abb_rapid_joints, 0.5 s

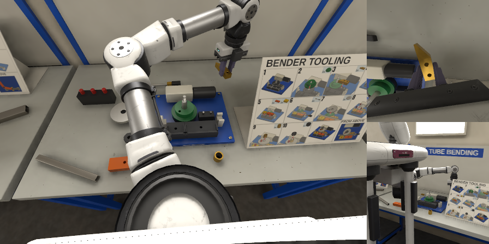R joints -23 100 83 90 81 97 95, 749 -212 108, 1 0 -100, 30 -95 0, 26. Torso joints 535. Base. Head -4 56. Camera 241 -5 514, 56 -4 -83, -7 -100 0
MoveAbsJ [-22.9,100.1,83.2,89.6,80.5,96.6,94.8], vmax, fine, tool0;
g_MoveTo 25.9;
Set_torso [535.1];
Set_base [0.0,0.0,0.0];
Set_head [-4.0,56.1];

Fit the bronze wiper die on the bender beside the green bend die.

MoveAbsJ [-40.9,102.4,79.9,114.7,75.3,93.8,40.0], vmax, fine, tool0;
g_MoveTo 11.5;
Set_base [-0.2,0.1,0.0];
